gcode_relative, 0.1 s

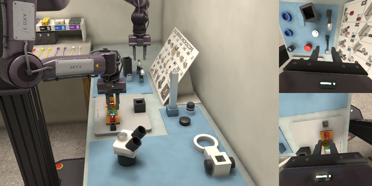R 268 -69 90, 0 0 -100, -100 3 0, 24. L 424 301 151, 0 0 -100, 100 -3 0, 40. Base. Camera 269 -968 655, 10 86 -49, 99 -12 -1

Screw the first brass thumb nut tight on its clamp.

T1 G91 G1 X-0.6 Y1.7 Z-5.9 A0.2 B0.3 C0.8 S12.5
T2 G91 G1 X2.8 Y1.1 Z-4.0 A0.3 B-0.2 C0.7 S40.5
